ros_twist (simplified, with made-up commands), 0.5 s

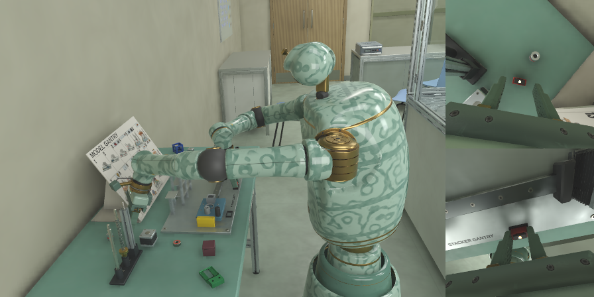R 434 -158 27, -21 0 -98, 0 -100 0, 27. L 741 172 49, 35 20 -91, 50 -87 0, 50. Base. Camera 235 1140 704, 17 -91 -37, -99 -15 -8

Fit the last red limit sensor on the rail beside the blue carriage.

right_twist: {linear: {x: 0.001, y: 0.000, z: 0.004}, angular: {x: 0.01, y: 0.00, z: 0.00}}
right_gripper: {position: 0.042}
left_twist: {linear: {x: 0.001, y: 0.000, z: -0.007}, angular: {x: 0.00, y: 0.00, z: 0.00}}
left_gripper: {position: 0.050}
cmd_vel: {linear: {x: 0.000, y: 0.000}, angular: {z: 0.000}}
